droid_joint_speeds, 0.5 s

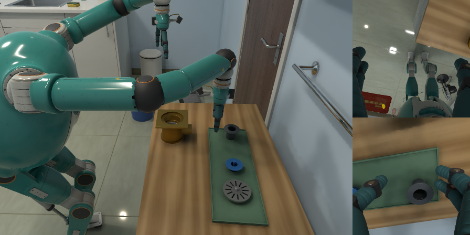R joints 112 51 -74 60 94 -93 -33, 652 -211 887, 0 0 -100, 39 92 0, 71, tips 0 -45 145, 12 43 146, -12 43 146. L joints 125 58 -63 90 -74 109 -26, 513 127 1048, 0 0 -100, 0 -100 0, 126, tips 0 75 145, 12 -74 147, -12 -74 147. Torso joints 381. Base. Camera 330 -944 1439, 18 80 -57, 98 -22 1

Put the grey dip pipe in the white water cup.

[0.09, -0.49, -0.02, -1.10, -0.08, 0.01, -0.60, 0.43, 0.000, 0.000, 0.000, 0.000, 0.000, 0.000, 0.000, 0.000, 0.000, 0.00, 0.00, 0.00, 0.00, 0.00, 0.00, 0.00, 0.00, 0.000, 0.000, 0.000, 0.000, 0.000, 0.000, 0.000, 0.000, 0.000, 0.000, 0.000, 0.000, 0.000]
